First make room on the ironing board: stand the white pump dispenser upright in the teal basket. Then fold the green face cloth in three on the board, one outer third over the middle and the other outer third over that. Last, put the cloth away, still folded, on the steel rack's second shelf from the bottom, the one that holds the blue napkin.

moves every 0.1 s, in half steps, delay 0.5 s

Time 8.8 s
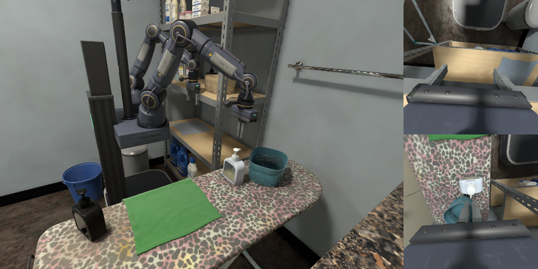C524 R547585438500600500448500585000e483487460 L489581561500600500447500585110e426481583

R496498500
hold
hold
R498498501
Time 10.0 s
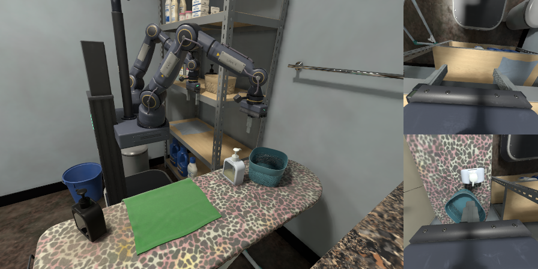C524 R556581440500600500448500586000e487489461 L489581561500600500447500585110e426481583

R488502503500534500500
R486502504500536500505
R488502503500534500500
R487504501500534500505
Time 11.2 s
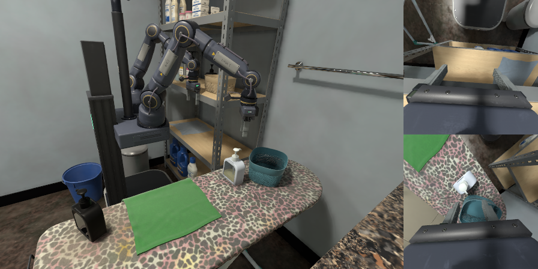C524 R550584442500600501509499600053e485487463 L489581561500600500447500585110e426481583

R485512495500534500500
R486516497500534500505
R486516497500532500500
R488518496500534500506
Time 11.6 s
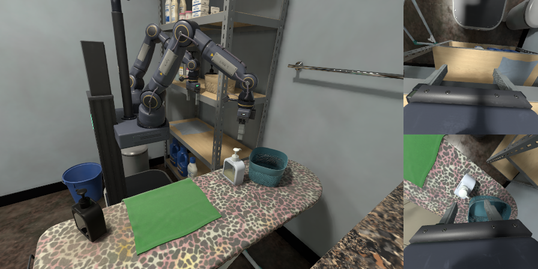C524 R547587441500600500537500593064e484486464 L489581561500600500447500585110e426481583

R487520494500534500500
R487522494500534500503
R487522494500532500500
R488524496499530498500
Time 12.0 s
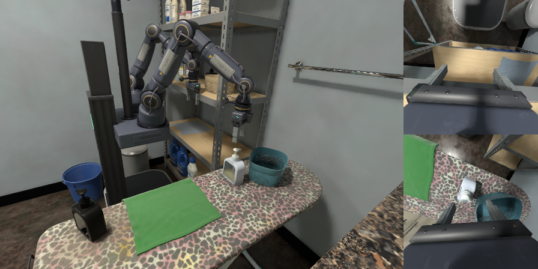C524 R545590441500600500556500583074e485486464 L489581561500600500447500585110e426481583

R489528498499524498500
R490530499500518500500
R492522498500512500500
R494508499500506500505
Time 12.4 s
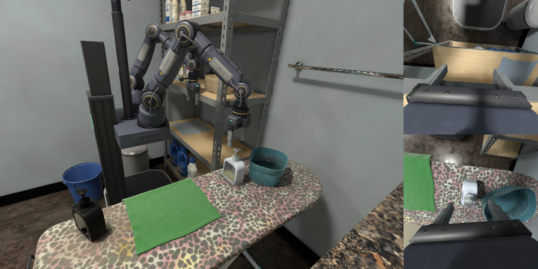C524 R543595439500600501575500567083e486487464 L489581561500600500447500585110e426481583

hold
R498498501
hold
R498498501500498500496
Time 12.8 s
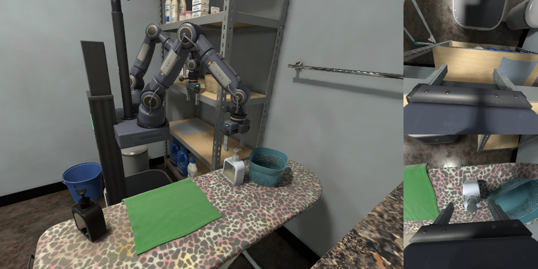C524 R541601439500600500585500553083e489489465 L489581561500600500447500585110e426481583

hold
hold
R499504503500500500509
R500512504500500500507
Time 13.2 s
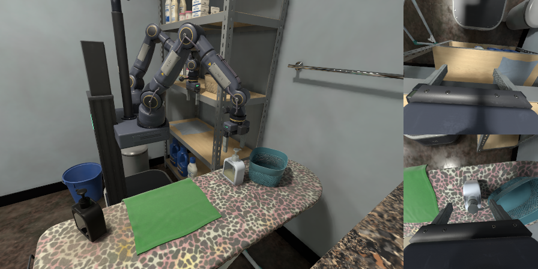C524 R541602439500600500585500552088e489489465 L489581561500600500447500585110e426481583

R503522505
R503526505499500498496
R502532503
R499536503
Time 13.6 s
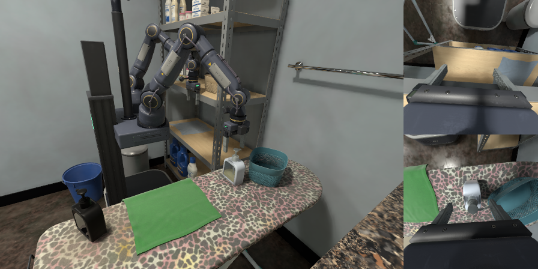C524 R541602439500600500585500553084e489489465 L489581561500600500447500585110e426481583

R499538503
R497540502500500500496
R497536502
R496530500
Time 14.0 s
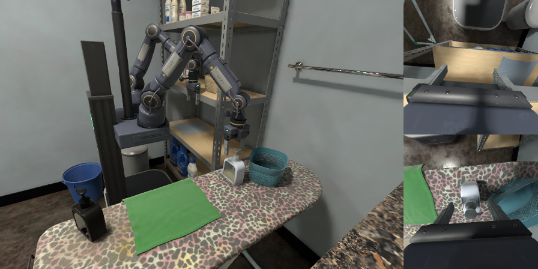C524 R542608440500600500585500553081e493492465 L489581561500600500447500585110e426481583

R498524501
R500518500
R500508500
R498502501500500500503
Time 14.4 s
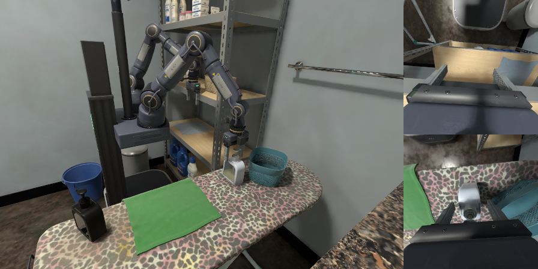C524 R542615440500600500585500553077e497496464 L489581561500600500447500585110e426481583

hold
R498498501500500500460
R497496499500500500460
R497498499500500500460
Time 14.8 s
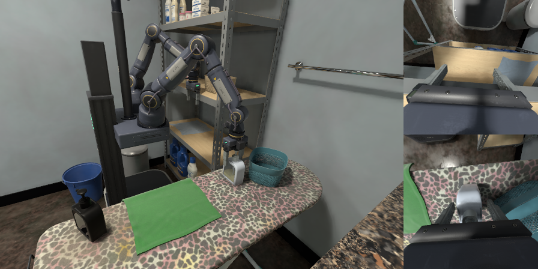C524 R542620440500600500585500553077e500499464 L489581561500600500447500585110e426481583

R497498499500500500460
R498498501502500499460
R498498501502500499460
R498498501499500498490
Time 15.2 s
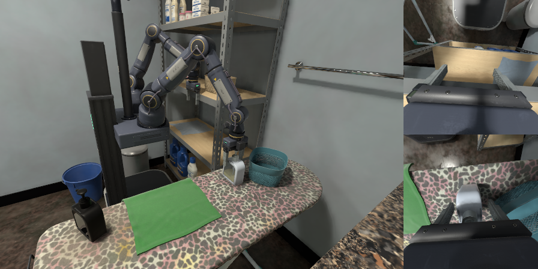C524 R542621440500600500585500553080e500499464 L489581561500600500447500585110e426481583

R498498501500500500490
R498498501500500500490
hold
hold
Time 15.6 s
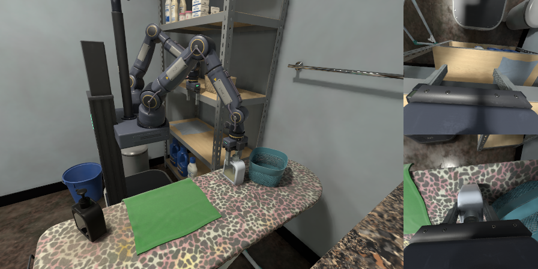C524 R542621440500600501585500553054e500499463 L489581561500600500447500585110e426481583

hold
hold
hold
R499494498
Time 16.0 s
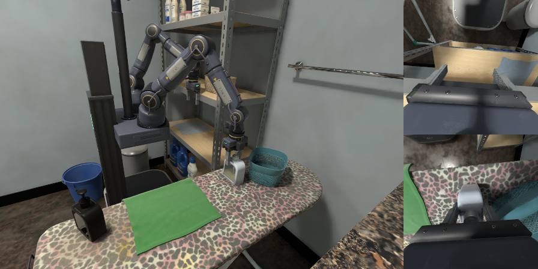C524 R542621440500600500585499553053e500499463 L489581561500600500447500585110e426481583

R499492498
R497488499
R497484499
R497482499
R498482501
R498482501
R498482501
hold
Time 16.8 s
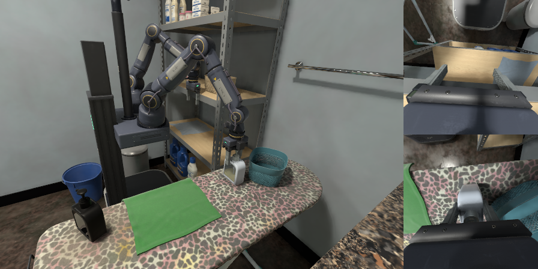C524 R542619440500600500585500553053e499498463 L489581561500600500447500585110e426481583

hold
hold
R497486499
R497474499
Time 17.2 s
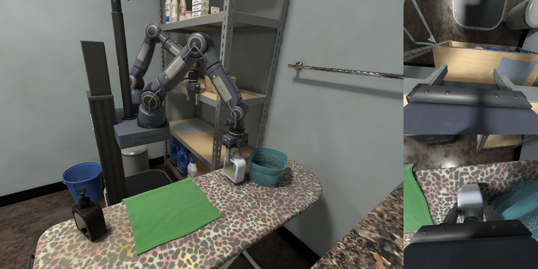C524 R542616440500600500585500553053e498497464 L489581561500600500447500585110e426481583

R498464501
R498462501
R497454499
R498448501
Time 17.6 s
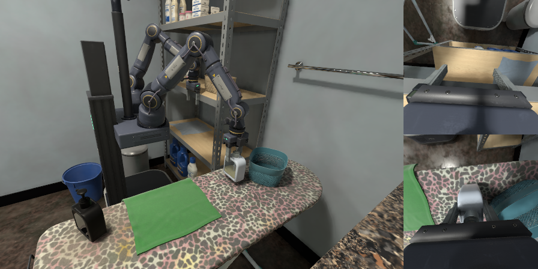C524 R542616440500600500585500553053e498496464 L489581561500600500447500585110e426481583

R503444501
R509442504
R515444505
R519446507
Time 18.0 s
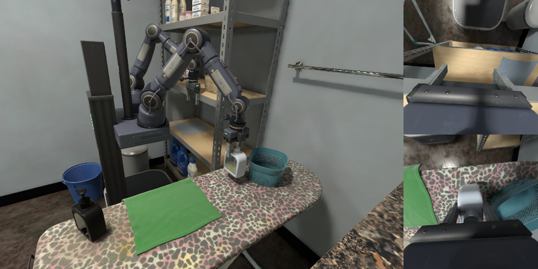C524 R542609440500600500585500553053e494493464 L489581561500600500447500585110e426481583

R521460508
R527470509
R535478511
R543480511
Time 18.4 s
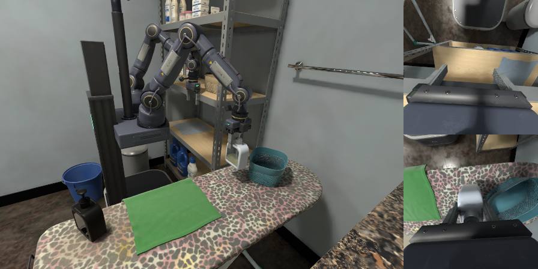C524 R544596440500600500585500553053e488488466 L489581561500600500447500585110e426481583

R546484513
R549488514
R552490514
R551494513
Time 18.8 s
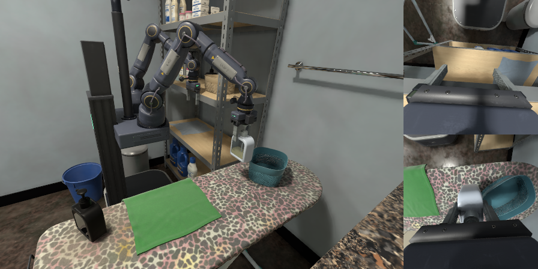C524 R550590442500600500585500553053e489488467 L489581561500600500447500585110e426481583

R554496513
R552500514
R553502516
R551502517
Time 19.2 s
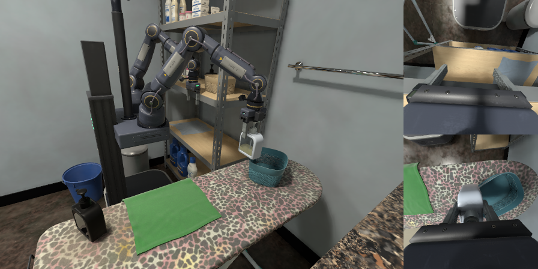C524 R559588444500600500585500553053e493491468 L489581561500600500447500585110e426481583

R546504513
R540508510
R530518507
R523528507
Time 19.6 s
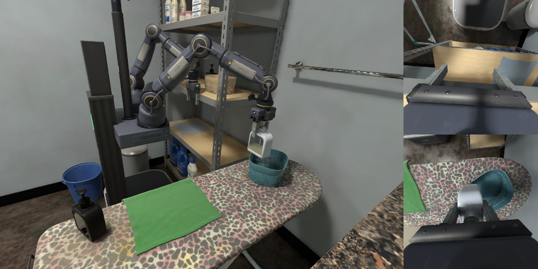C524 R572588448500600500585500553053e503499471 L489581561500600500447500585110e426481583

R518540505
R515548505
R508552502
R503552501
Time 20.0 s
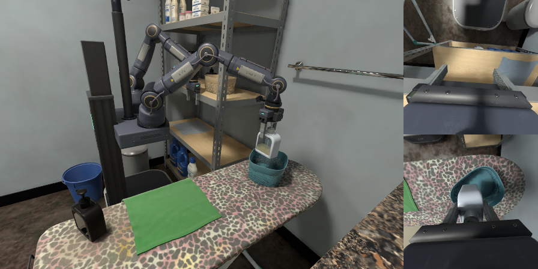C524 R581591450500600500585500553053e509507472 L489581561500600500447500585110e426481583

R499548498
R498546501
R497542502
R498538504
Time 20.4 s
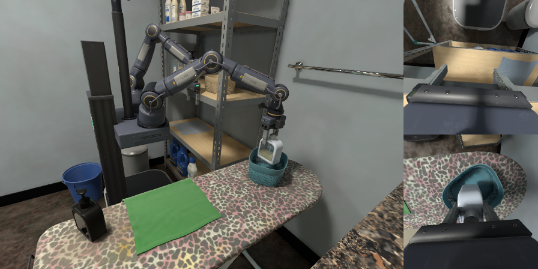C524 R584601451500600500585500553053e514514472 L489581561500600500447500585110e426481583

R498530501
R498522501
R498510501
hold
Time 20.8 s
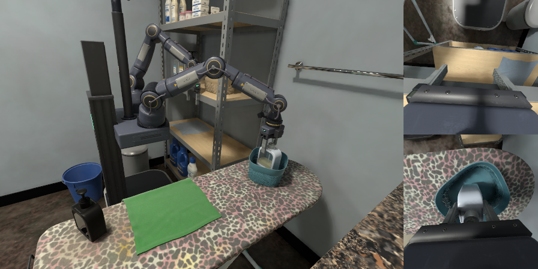C524 R584611451500600500585500553053e516519472 L489581561500600500447500585110e426481583

hold
hold
hold
R497496499
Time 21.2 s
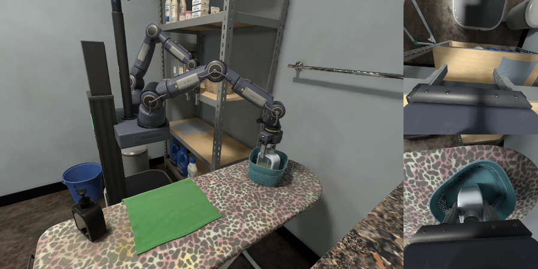C524 R585617451500600500585500553053e518522471 L489581561500600500447500585110e426481583

R497498499
R497502499
R498502501
R498502501
R497502499
R497502499
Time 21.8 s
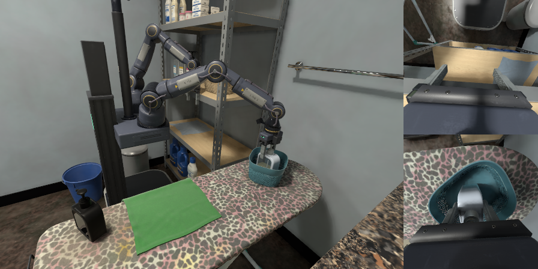C524 R585617451500600500585500553053e518522471 L489581561500600500447500585110e426481583

R497502499
R497502502
R497502502
R498502501
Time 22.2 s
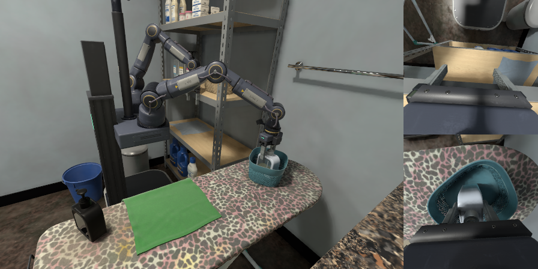C524 R585618451500600500585500553053e518523471 L489581561500600500447500585110e426481583

R500502500
R497502499
R497504499
R498496501
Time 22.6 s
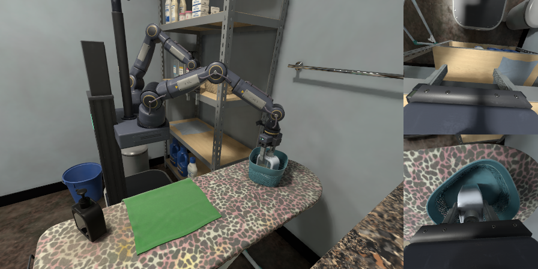C524 R584619451500600500585500553053e518523471 L489581561500600500447500585110e426481583

hold
hold
hold
hold
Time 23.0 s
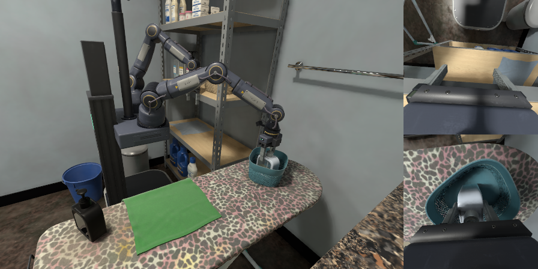C524 R585620451501600500585499553053e518523471 L489581561500600500447500585110e426481583

hold
R497498499500500500525
hold
hold
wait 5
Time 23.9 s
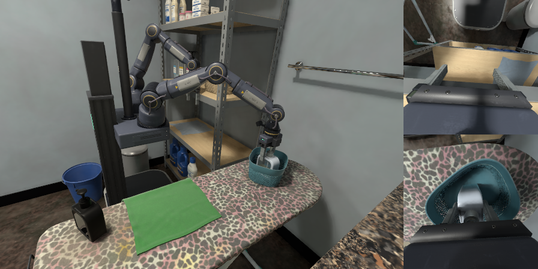C524 R585620451500600500585499553053e518524471 L489581561500600500447500585110e426481583

R497492502
R496484500
R496474500
R497464499
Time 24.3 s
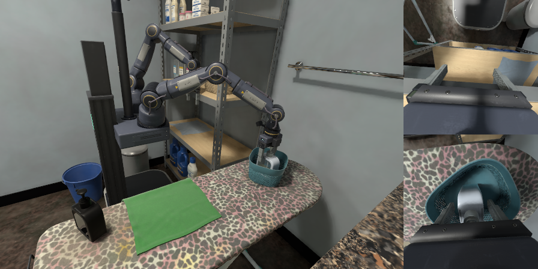C524 R585620451500600500585500553078e519524471 L489581561500600500447500585110e426481583

R498456501
R498450501499502498500
R501446502
R498444501
R498444501
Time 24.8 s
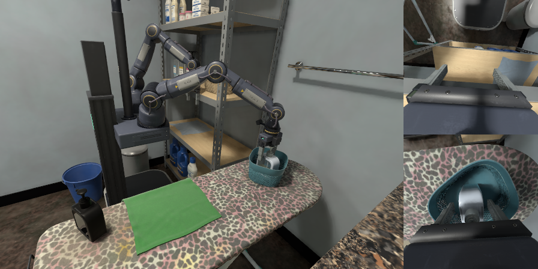C524 R584617451500600500585500553078e517521471 L489581561500600500447500585110e426481583

R497444499
R498454501
R498478501
R498492501
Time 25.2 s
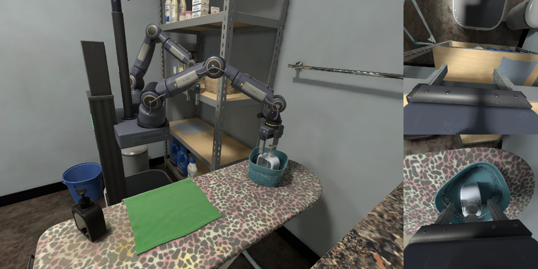C524 R584608451501600500585499552078e515517472 L489581561500600500447500585110e426481583

R497498499
hold
R491496496500498500503
R479492485500492500500
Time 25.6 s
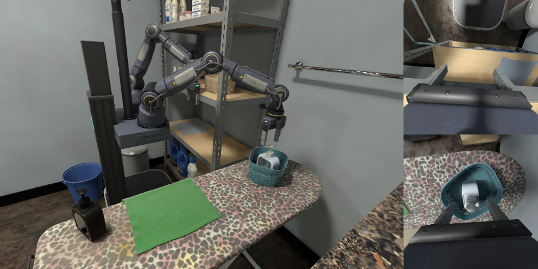C524 R585597451501600500585499552078e513512472 L489581561500600500447500585110e426481583

R463488472500486500495
R448484460500480500500
R438484452500474500489
R432488446498472501500
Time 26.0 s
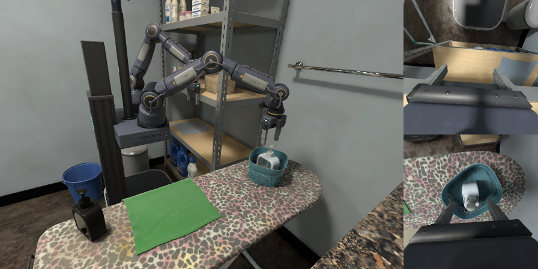C524 R584597451501600500585499553078e513512472 L489581561500600500447500585110e426481583

R429492441498470501491
R430498438500468500500
R431502437500468500500
R435504439500468500500
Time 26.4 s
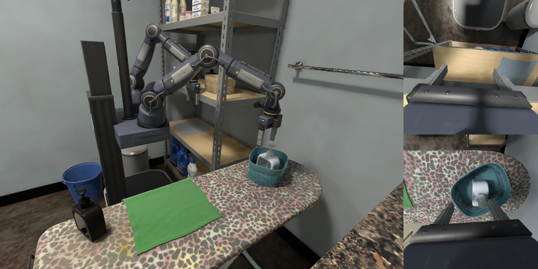C524 R575594443501600500577499564078e506505468 L489581561500600500447500585110e426481583

R435506439500468500497
R435510439500468500507
R438514440500470500500
R438518440500468500500
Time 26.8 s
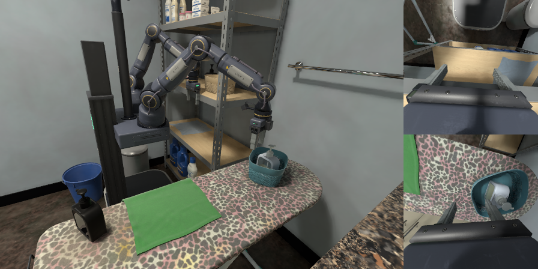C524 R561594430501600500561500579069e498498461 L489581561500600500447500585110e426481583

R438522440498468501497
R436524441498468501507
R435524442500470500505
R430524443500470500500
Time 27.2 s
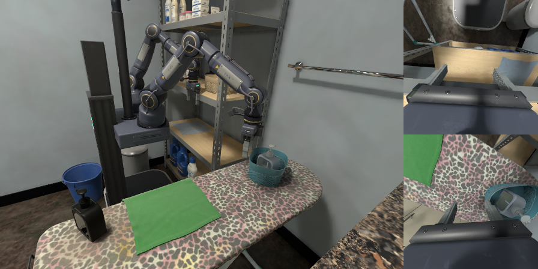C524 R548597417501600500541499591066e493496455 L489581561500600500447500585110e426481583

R431522444500468500500
R434520445500468500500
R430522443500468500500
R430524443500468500500
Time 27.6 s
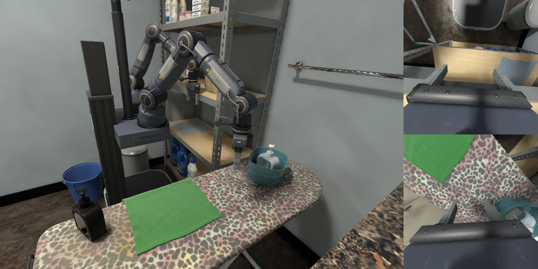C524 R536602404500600500519500598063e489497448 L489581561500600500447500585110e426481583

R427528442499470498497
R425530439499470498507
R421534439498470501500
R426536443498470501500
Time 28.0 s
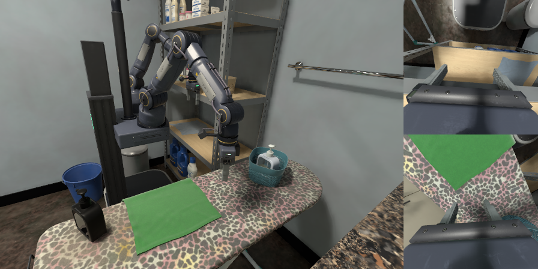C524 R522607392500600500496500600061e485499442 L489581561500600500447500585110e426481583

R430538450500468500497
R434542457500468500507
R447546465499474498500
R456554471499480498500
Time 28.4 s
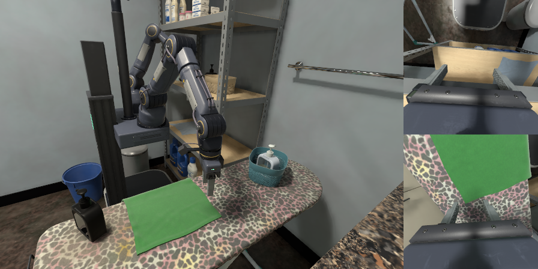C524 R507614380500600500474500597058e480503433 L489581561500600500447500585110e426481583

R464554478500486500500
R475548483498492501500
R484534489498496501500
R491516496
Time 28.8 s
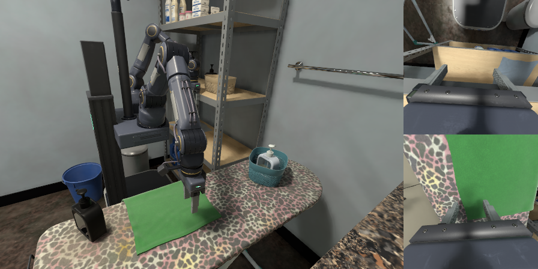C524 R494623370500600500454500589055e475510424 L489581561500600500447500585110e426481583

hold
hold
hold
R500498500
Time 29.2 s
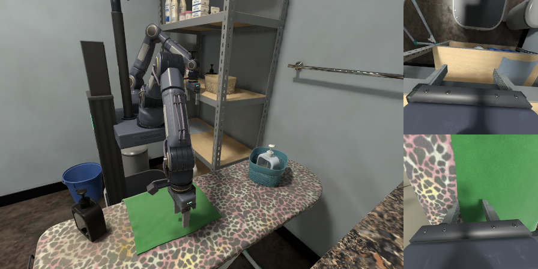C524 R489633366500600500448500585055e474517419 L489581561500600500447500585110e426481583

hold
R500502500
R497508499
R497510499
R497510499
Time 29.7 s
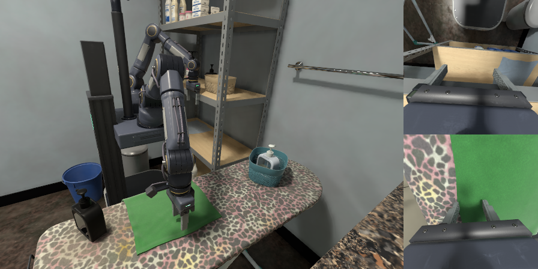C524 R488634366500600500448500585055e474517418 L489581561500600500447500585110e426481583

R500510500
R499512498
R499510498
R497508499
